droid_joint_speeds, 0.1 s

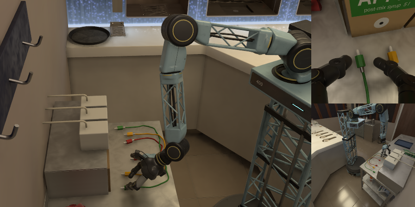R joints 26 74 22 110 35 -54 67, 725 -167 913, 52 -42 -74, -63 -78 0, 41, tips 0 -34 176, 30 125 157, 0 31 178, -30 125 157. Torso joints 811. Base. Camera 1281 847 2105, -45 -69 -56, -85 53 4

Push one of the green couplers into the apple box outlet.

[-0.02, 0.13, -0.02, -0.10, -0.05, -0.02, 0.02, 0.76, 0.000, -0.025, 0.010, 0.000, 0.000, -0.010, 0.000, 0.045, 0.020, 0.000, 0.000, -0.010, 0.000, 0.000, 0.000, 0.00]
